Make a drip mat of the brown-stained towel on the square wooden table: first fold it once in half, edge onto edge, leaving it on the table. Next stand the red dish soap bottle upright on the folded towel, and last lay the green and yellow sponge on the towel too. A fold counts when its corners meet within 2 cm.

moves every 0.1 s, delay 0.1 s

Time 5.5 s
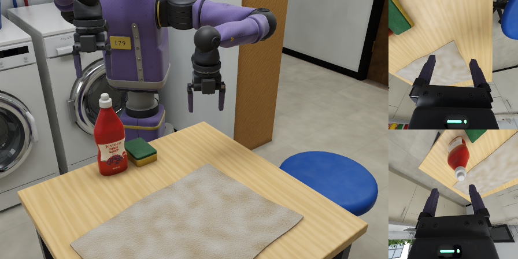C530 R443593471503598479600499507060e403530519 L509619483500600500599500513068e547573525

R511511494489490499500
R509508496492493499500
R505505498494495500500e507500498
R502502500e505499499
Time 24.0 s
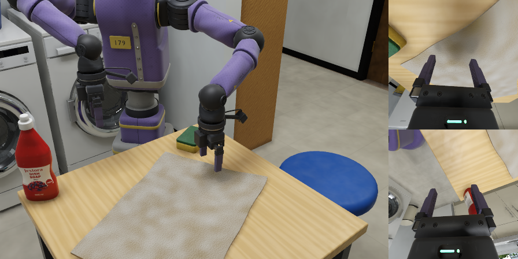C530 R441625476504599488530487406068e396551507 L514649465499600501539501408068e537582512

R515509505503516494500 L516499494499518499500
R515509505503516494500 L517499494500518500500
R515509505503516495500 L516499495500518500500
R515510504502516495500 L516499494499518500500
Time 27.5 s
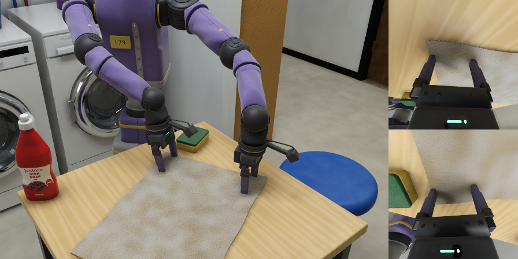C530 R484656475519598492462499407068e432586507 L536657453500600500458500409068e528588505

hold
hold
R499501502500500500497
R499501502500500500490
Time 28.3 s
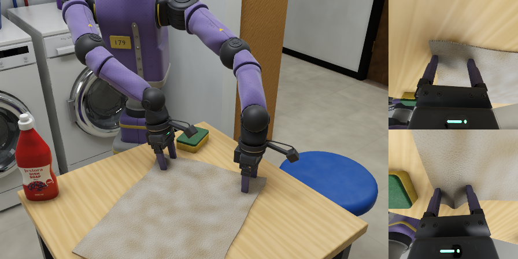C530 R484656475519598492462500408048e432586507 L536657453500600500458500409058e527588505

L499501503500500500490
L499501504500500500496
L499501504
hold
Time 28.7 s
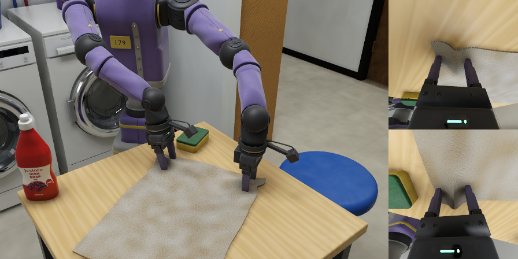C530 R484656475519598492462500408045e432586507 L536657453499600500458500409046e527588505

R499501502500500500490 L499501503501500499490
L499501503501500499490
L499501504500500500497
hold
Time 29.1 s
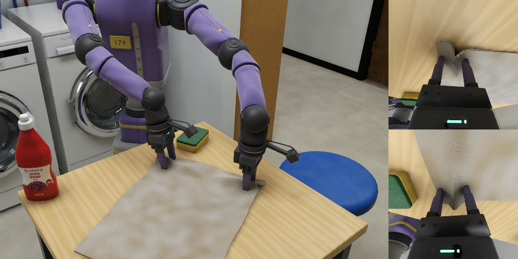C530 R484656475519598492462500408035e432586507 L536657453500600500458500409034e527588505

R498501502500500500497
hold
hold
hold
R498501502500500500490 L499501504501499500490
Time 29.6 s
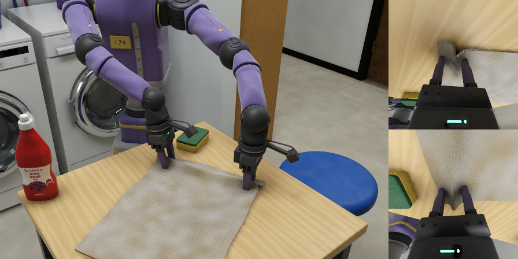C530 R484656475519598492462500408033e432586507 L536657453500600500458499409034e527588505

hold
R499501502500500500497 L499501504500500499500
hold
L499501504501500500497
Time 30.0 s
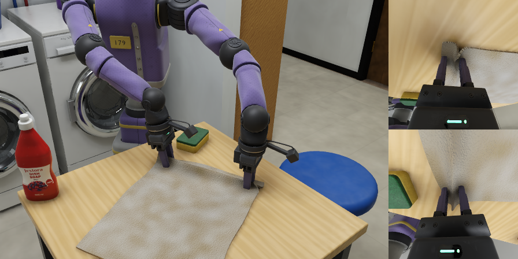C530 R484656475519598492462500408020e432586507 L536657453500600500458500409024e528588505

L499501503501500500500
hold
hold
R499501502500500499490 L499501504500500500490
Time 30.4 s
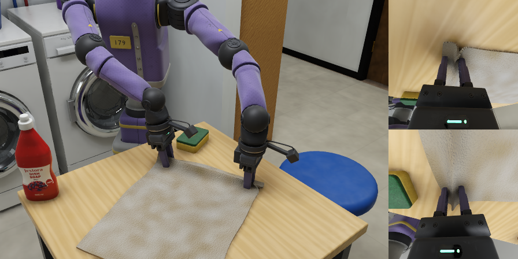C530 R484656475519598492462500408020e432586507 L536657453500600500458500409022e527588505

hold
L499501504500500499497
R498501503500500500497
hold
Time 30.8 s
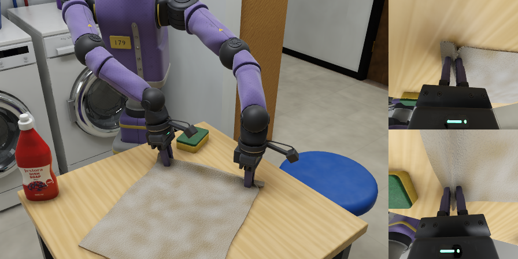C530 R484656475520598492462500408010e432586507 L536657453500600500458500409011e528588505

R498501502 L499501504501500500500
R498501502500500500495 L499501504501500500495
R498501502500500500495 L499501504500500500495
hold
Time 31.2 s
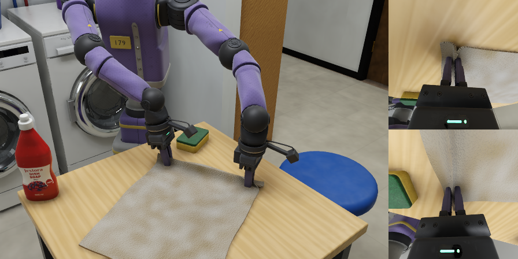C530 R484656475520598492462500408005e432586507 L536657453499600500458499409007e527588505

hold
hold
R499501503500500500490
hold
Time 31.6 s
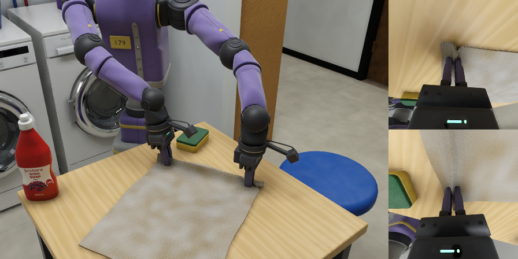C530 R484656475520598492462500408004e432586507 L536657453499600500458499409007e528588505

hold
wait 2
R498500503 L499500504
R498496503 L499495504
R498490502 L499489504
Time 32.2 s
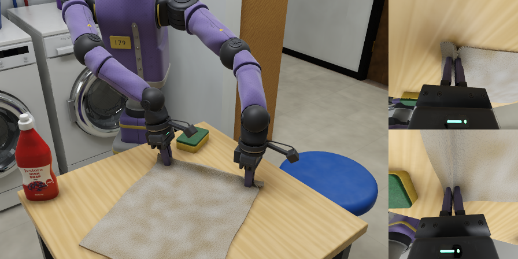C530 R484656475520598492462500408004e431585506 L536656453499600500458500409006e528587506

R499483502 L499483504
R498480503 L498480504
R498487503 L498487504
L499495502
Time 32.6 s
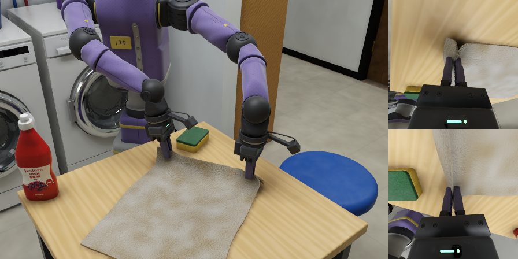C530 R484649475520598492462500408004e429581505 L536650454500600500458500409006e532584508

L499498502
hold
hold
hold
R498499502
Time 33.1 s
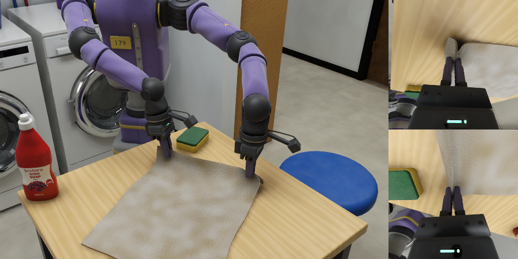C530 R484649475520598492462500408004e429581505 L536650453500600500458500409006e532584507

R497499502
R497499503
hold
hold
hold
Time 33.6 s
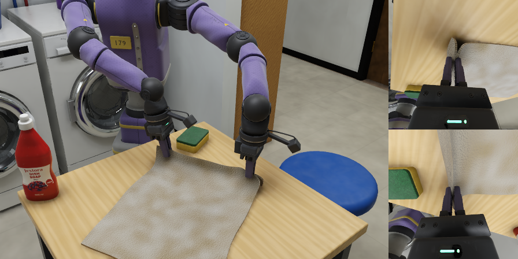C530 R484649475520598492462500408004e429580505 L536650453500600500458500409006e532584507

hold
hold
R498497502499500501500 L498497503
R495487503497499502500 L496487505497499501500
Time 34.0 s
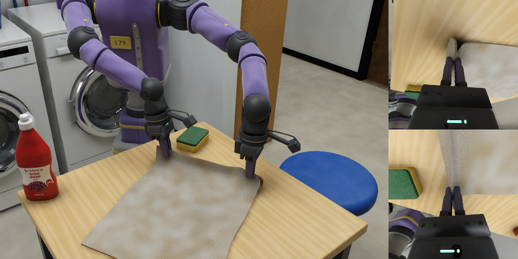C530 R483649475519598491462499408004e429580505 L536650453500600500458500409006e532584508

R492475504494499503500e489482496 L493474507494498502500
R488464505491498504500 L491462509491497503500e523480522
R486457506489497505500 L489455511488496504500e523480524
R485454506488497506500 L488453511488496505490
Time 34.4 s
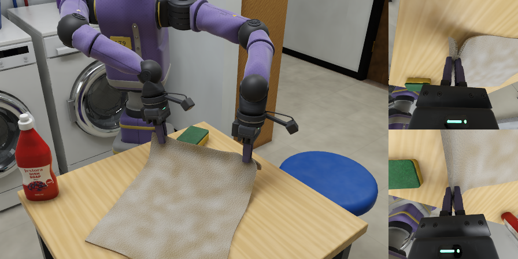C530 R479635477515597479465486407004e422567503 L533635456496599487462486408006e543576518

R485453505488498506500 L488452511488497505500
R485454505488498505500 L488452510488497505500
R485454505488497505500 L488452510488497505500
R485453505488497505500 L487451510487497504500
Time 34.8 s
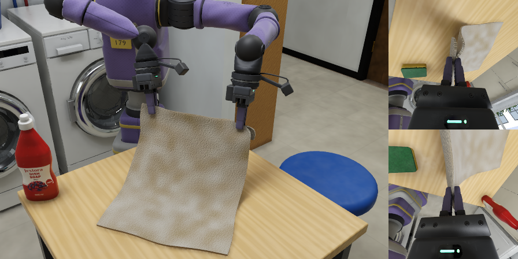C530 R473614479509592462471466411004e417550506 L528614461490594469468467411005e549571530

R485453505488498505500 L487451510487496504500
R485453505488498505500 L487451510487496504500
R485453504488498504500 L487452510488497504500
R485453504487498504500e489473520 L487452510488497504500
